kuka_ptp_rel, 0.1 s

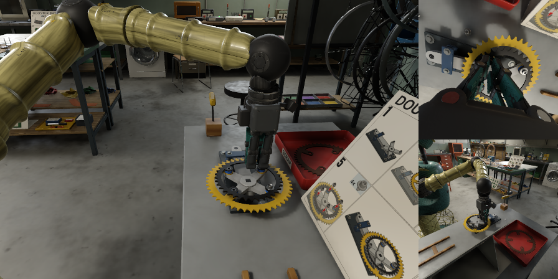R joints 112 -23 -83 113 70 -84 146, 582 -526 967, 0 0 -100, -80 -60 0, 8. Torso joints 507. Base. Camera 75 -714 1312, 74 47 -48, 53 -85 0

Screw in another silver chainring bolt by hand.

PTP_REL {A1 0.88, A2 0.26, A3 0.91, A4 0.05, A5 -0.58, A6 0.95, A7 -9.51}
GRIP(23.1)
